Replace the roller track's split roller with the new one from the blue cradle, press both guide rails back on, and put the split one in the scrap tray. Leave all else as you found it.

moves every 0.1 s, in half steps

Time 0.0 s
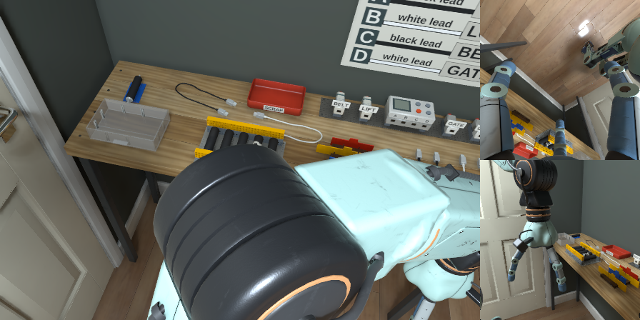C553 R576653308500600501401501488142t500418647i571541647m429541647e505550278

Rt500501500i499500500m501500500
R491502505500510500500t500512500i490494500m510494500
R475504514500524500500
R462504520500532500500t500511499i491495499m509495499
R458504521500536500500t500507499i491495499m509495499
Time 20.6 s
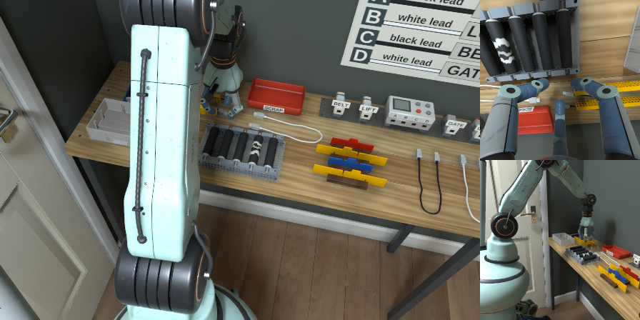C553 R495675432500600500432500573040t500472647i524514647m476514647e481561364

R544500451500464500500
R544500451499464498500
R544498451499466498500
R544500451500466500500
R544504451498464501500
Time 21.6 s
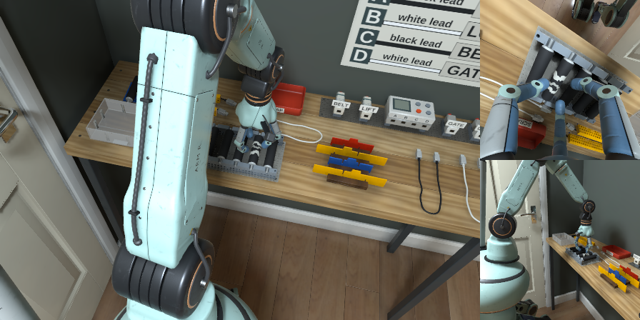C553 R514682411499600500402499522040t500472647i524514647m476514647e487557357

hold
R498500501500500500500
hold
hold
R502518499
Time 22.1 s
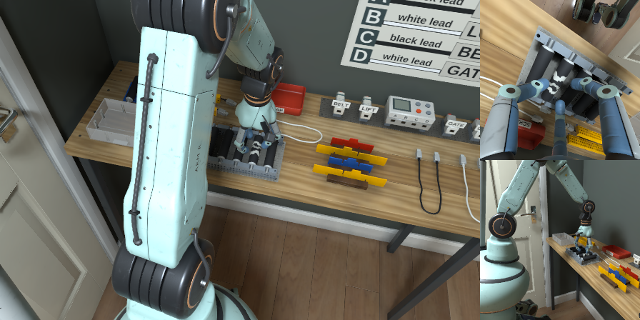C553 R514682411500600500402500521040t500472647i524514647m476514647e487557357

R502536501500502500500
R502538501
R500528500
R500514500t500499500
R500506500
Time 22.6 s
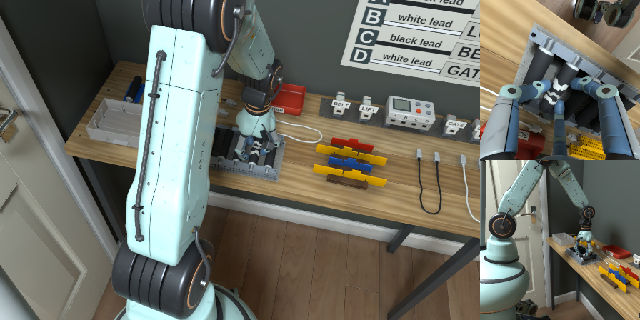C553 R514689411500600500402500522037t500475646i524512646m476512646e489560362

Rt500496501i501502500m499502500
Rt500495501i501503500m499503500
Rt500496501i500502500m504500500
Rt500497501
Rm504499501
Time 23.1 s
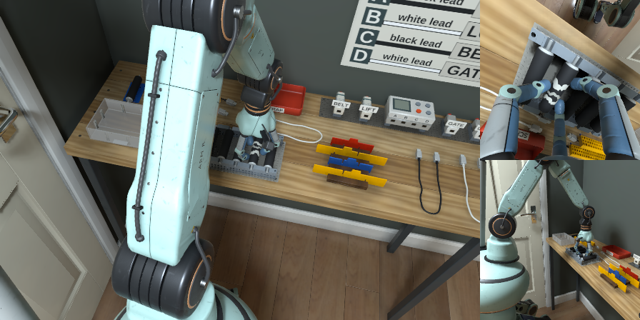C553 R514689411500600500402500522036t500475645i524512646m477512646e489560362

Rm504499500
Rm502500500
Rt500502499i494498498m507497497
Rt500507498i488495496m512493494
Rt500511496i484492493m516491492
R500500500
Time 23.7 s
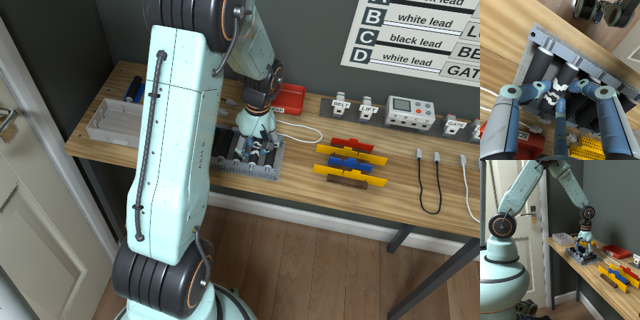C553 R514689411500600500402500522026t500476645i516511644m485511644e489560362

R500488500t500511496m511492494
R500476500t500512496i494494497m507492496
R500468500
R498464501
R486456502
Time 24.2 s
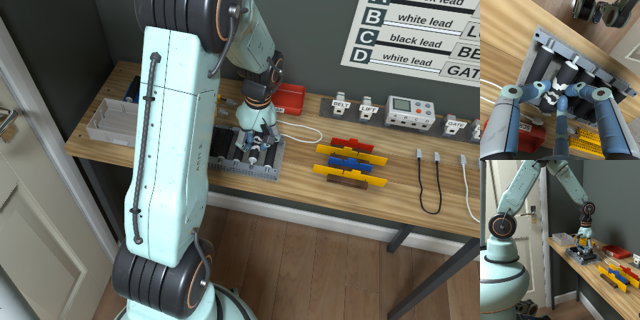C553 R514683411500600500402500522020t500476646i511510642m490510643e488558358

R470452505
R443460511
R417474516
R402486521
R399496520
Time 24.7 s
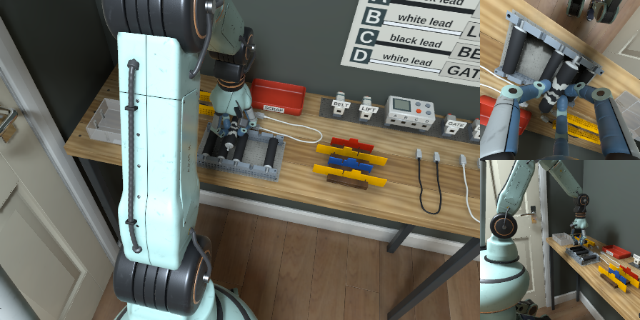C553 R496674415500600500402500522019t500476646i511510642m490510642e480554352

R399506520500500500500i497494498
R399514520
R405528518
R413544518501498502500
R437558513
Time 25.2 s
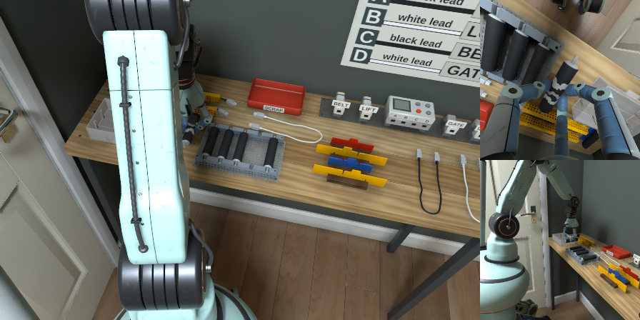C553 R470680420501600500402501521019t500475646i511510642m490510642e473557358

R461564508
R482556503
R496538501
R500520500
Rm504491497
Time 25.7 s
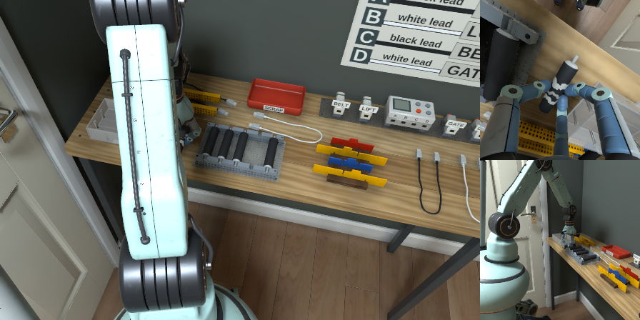C553 R464692421500600500402500521019t500476646i511510642m490510642e470563366

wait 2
Rt500510496i498495498m504494497
Rt500503499i499498499m501498499
Rt500499500i501501500m499501500
Rt500497500i503502500m497501500
Rt500495500i505502501m495502501
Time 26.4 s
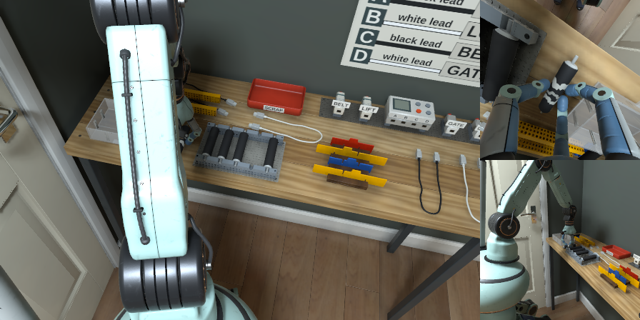C553 R464692421500600500402500521024t500473646i512511642m489511643e470563366

Rt500493500i512504503m486505502
Rt500495500i511504503m486504503
Rt500499500i509503503
R500496500i505502502
R500482500i503501501m497500501
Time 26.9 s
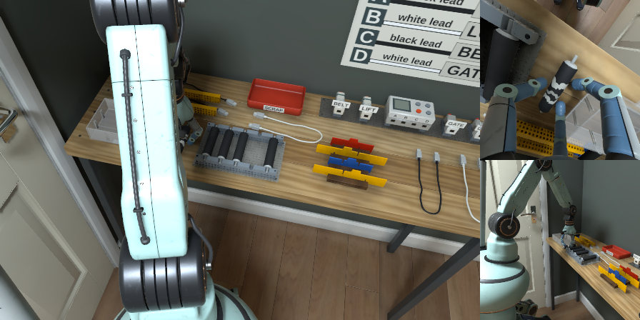C553 R464691421500600500402500521044t500468646i525515646m475515646e470563366

R500466500m498500501
R495452506i502500501
R488442516
R470442538
R453452558
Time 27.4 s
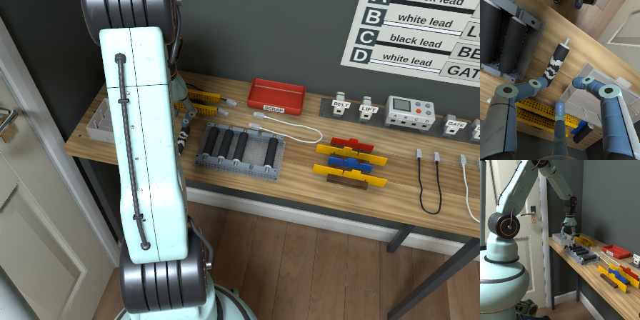C553 R460677427500600500402500521046t500468646i527515647m473515647e470559361

R439472575
R433488583500498500500
R432498585
R430500586
R431502583500498500500
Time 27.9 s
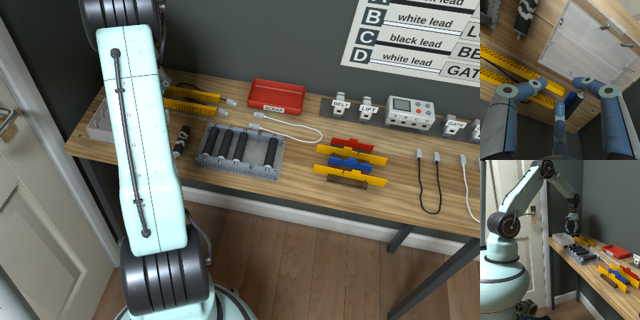C553 R441674449500600499402501520046t500468646i527515647m473515647e462571374

R433502583
R433504583502498501500
R439506575
R457520552
R478532530
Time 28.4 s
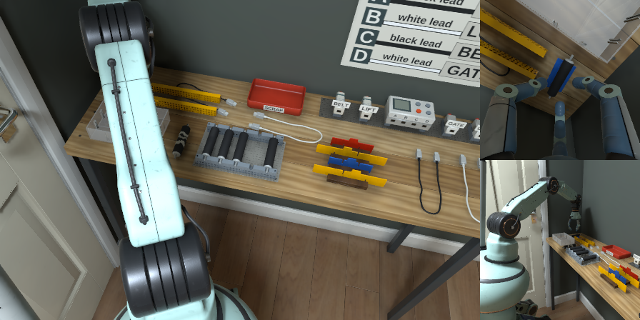C553 R426678468500600499402501519046t500468646i527515647m473515647e453592388

R491524513
hold
hold
hold
R498524499500492500500
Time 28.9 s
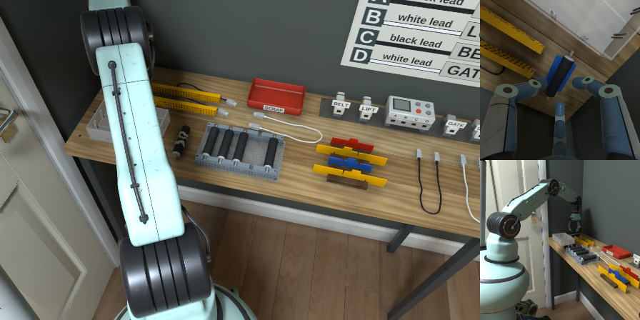C553 R426680469500600500402500518046t500468646i527515647m473515647e452594389

R496546499500486500500
R496552501
R500542500
R499524498
R499508498
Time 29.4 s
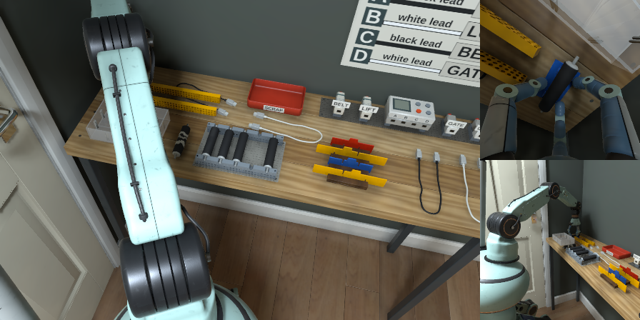C553 R425690468500600500401500513046t500468646i527515647m473515647e451599391

hold
hold
Rt500511500i495497500m509495500
hold
Rt500506501i495497500m505497500
Rt500499500i495497500m500500499
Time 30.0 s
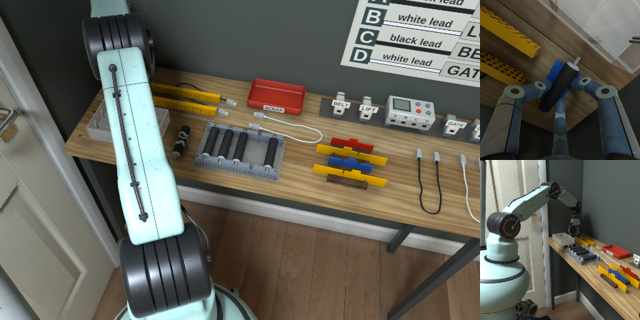C553 R425690468500600500401500513034t500476647i523514647m479513647e451599391

Rt500502499i497498499m502498499
Rt500508497i494496497m508495497
Rt500513495i488493493m514491494
Rt500516494i484490492m517489492
R500492500i487491493
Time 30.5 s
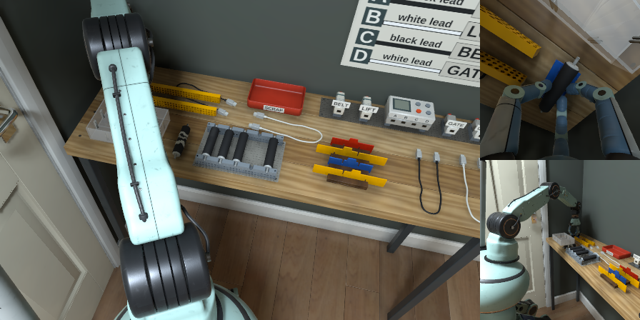C553 R425690468500600500401500513020t500477647i512511643m489511644e451599391

R500480500
R504464499i495493496m507491495
R507452496
R525446484
R549446469
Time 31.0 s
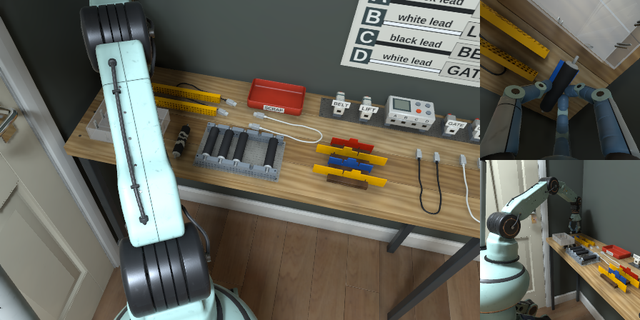C553 R429679466500600500401500513018t500477647i510511642m492511643e453592388

R570454456t500514494i497493497m504491496
R584472448500502500500
R588488444500504500500
R591496441
R591498441498502499500
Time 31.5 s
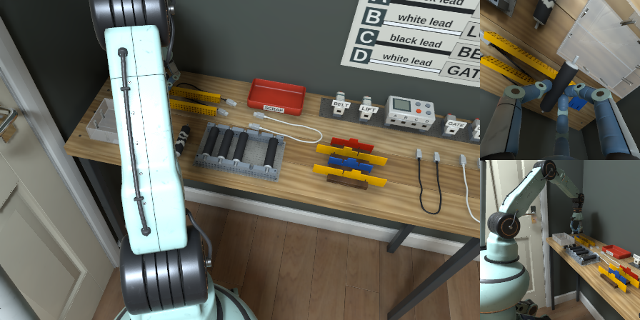C553 R452674451500600501401499515018t500477647i510511642m492511643e465572376

R591498441498504499500
R589500442
R591500441498502501500
R591500441498504501500
R591500441499504498500i497492498m503490496
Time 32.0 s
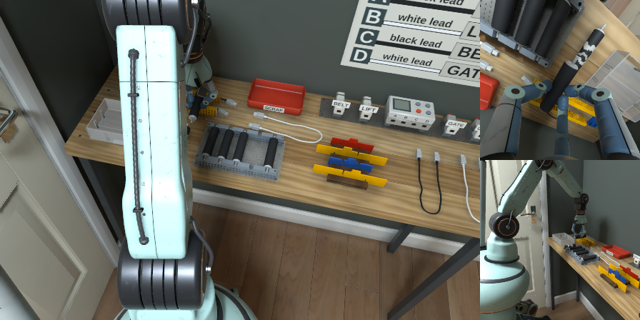C553 R477674435499600501402499518018t500477647i510511642m492511643e475562365

R589498442
R591498441499502498500
R590500444498504499500
R590500444498504499500t500513495i499493498m502490497
R587506443t500512495
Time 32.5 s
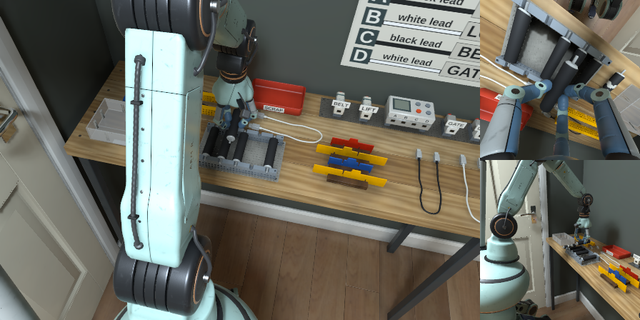C553 R502674419500600501402499521018t500477647i510510643m492511643e482556356

R580516447500502500500i500494498m501491497
R563530460t500512495i501494499m500491498
R535542479499502498500t500511495
R514538492t500512495
R501518498i499493498m502491497
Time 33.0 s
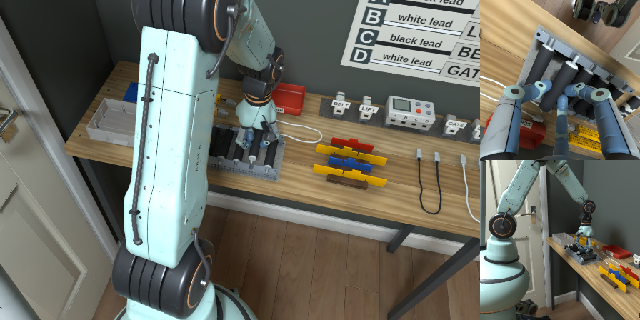C553 R514682412500600501402500522018t500477647i510510643m491510643e488557357

Rt500514494i498493497m503490496
hold
R500500500
R501506502t500515493i497492497m504490496
R502514501498502501500
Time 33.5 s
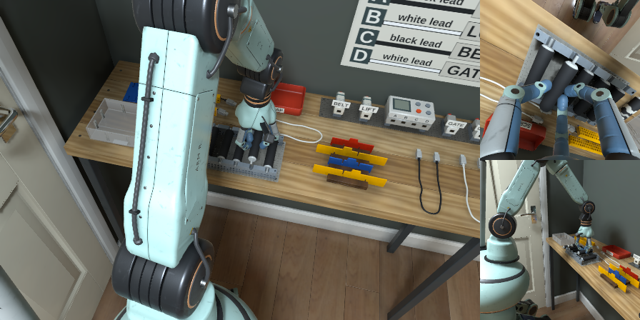C553 R514683412500600500402500522018t500477647i510510642m491510643e488558358

R502520501498504501500
R500524500
R500522500t500515494m504489496
R500518500i496493497m505492496
R500514500
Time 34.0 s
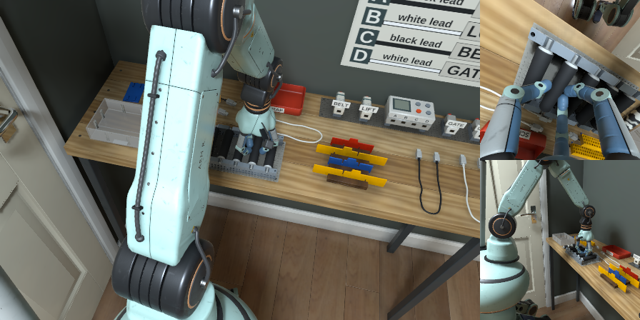C553 R514689412500600500403500524017t500477647i509510642m492510643e489560361

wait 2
Rt500507497i498496498m502495498
Rt500499500i500499500m500499500
Rt500498500i502501500m498501500
Rt500496500i504502500m496502500
Rt500492500i511505502m487505502
Rt500492500i516505504m482506503
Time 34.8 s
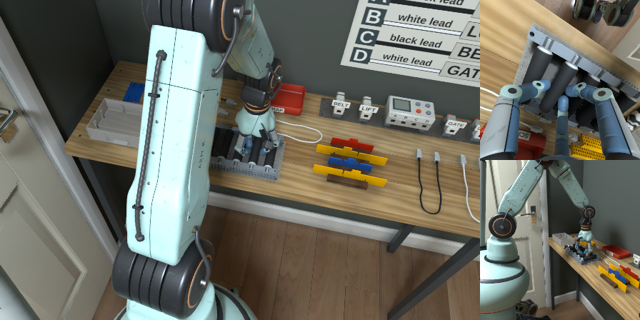C553 R514689412500600500403500524025t500474646i513512642m488513643e489560362

Rt500491500m484505503
Rt500490501i513504504m486505503
Ri510505503m489505503
Rt500489502i509506503m490505503
R500504500t500489502i508506502
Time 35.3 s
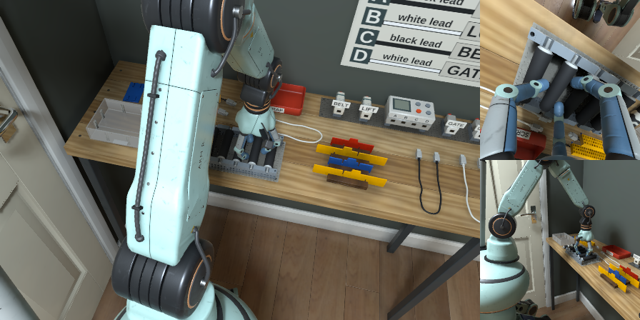C553 R514688412500600500403500524044t500472645i527512646m471514646e489560362

R500502500t500488503i507507502m495506502
R500500500t500487503
R500498500t500487504i504508502m498506501
Rt500487504m500506501
Rt500487503i502508501m501506500
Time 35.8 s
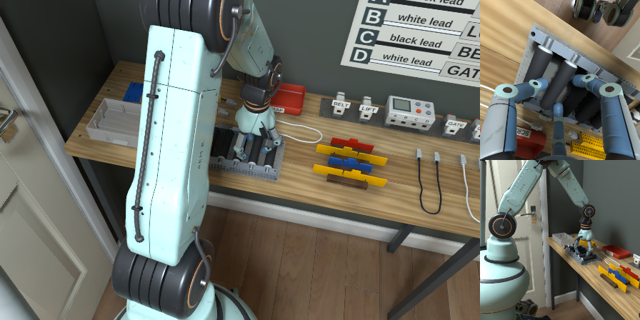C553 R514687412500600500403500524049t500470646i530513647m468514647e489560361

Rt500486503i501508501m502506500
Ri500509501m503506500
Rm504506500
R502502499t500482502i501511500m502508500
R502496499
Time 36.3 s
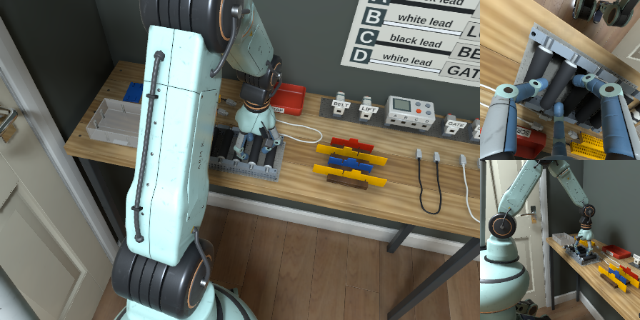C553 R514687412500600500403500524049t500470646i530514647m470515647e489560361

R500488500t500481502i501512500m501508500
R500482500500504500500t500482502m501507500
R500478500500508500500t500485502i500508501
R492470509501518502500t500491501i499502500m500499500
R483458520501528502500t500510500i499494500m499495500
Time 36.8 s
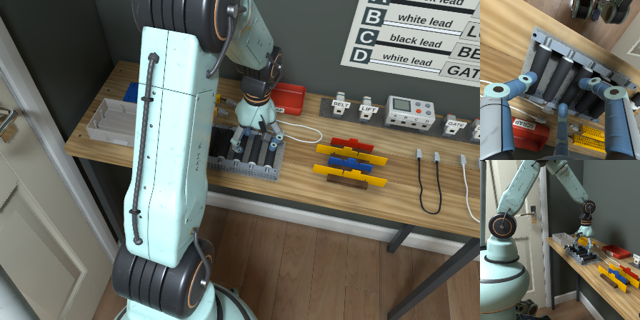C553 R513681412500600500405500531068t500450648i531525647m472522647e487557357

R472462533500534500500t500515499i499492500
R463474543500536500500t500514499i499493500m500496500
R456486549500536500500t500507499
R454494549500536500500
R456498549500536500500
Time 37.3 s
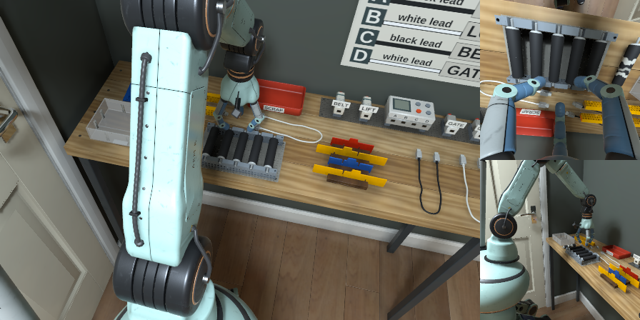C553 R504675422500600500418500557052t500466647i530517647m471517647e483558359

R456500549500536500500
R456502549500536500500
R456500549500536500500
R455500551502538499500
R455500551502536501500
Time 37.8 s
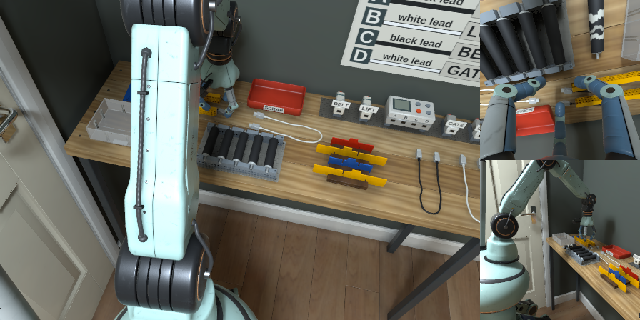C553 R491675437501600499446501584052t500466647i529517647m471517647e480563367

R454500549501536502500
R456502549500536500500
R456502549502536499500
R456500549502538499500
R456500549502536499500
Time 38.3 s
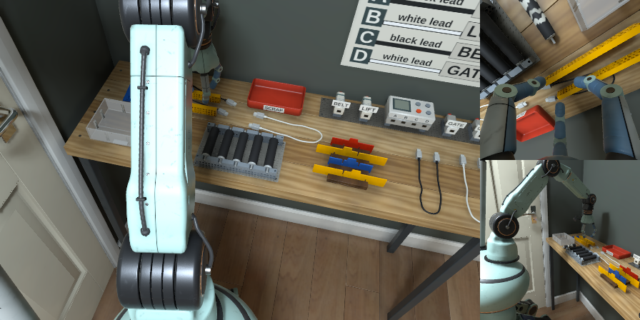C553 R478675451500600499478501598052t500466647i529517647m471517647e476571376

R454502549502536499500
R456502549500536500500
R456500549501536502500
R462510541502534501500
R475522528502530499500
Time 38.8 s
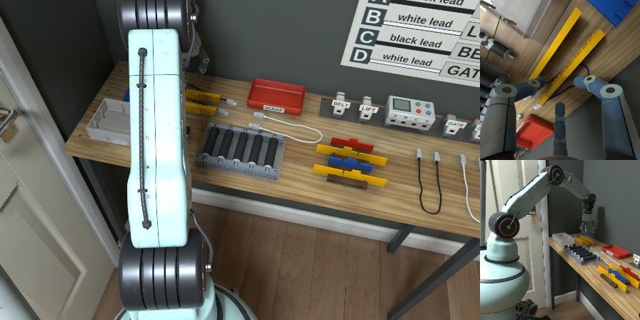C553 R467675464500600499512501599051t500466647i529517647m471517647e471581384

R486520517502520499500
hold
hold
R500500500
hold
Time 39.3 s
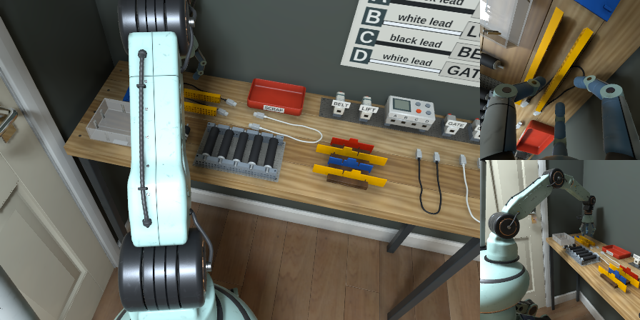C553 R465678466500600500521500598051t500466647i529517647m471517647e471583386

R500508500t500506500i495497500m505497500
R499526498
R499544496t500506500i494497500m505497500
R499546496t500503499i495498499m504498499
R499534498t500502500i498499500m502499500
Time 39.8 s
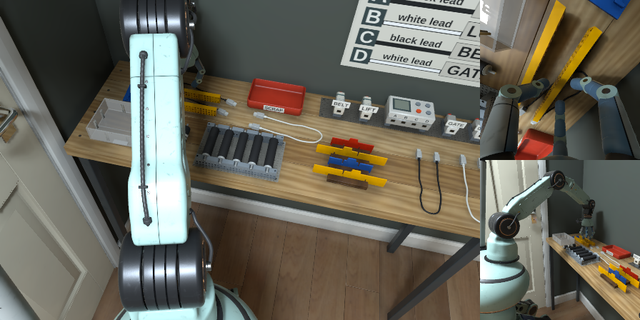C553 R465686465500600500521500598038t500473647i523514647m476514647e470586388

R500516500t500501500
R500506500
hold
hold
Rt500509500i492495500m507496500
Rt500512500i489493500m511494500
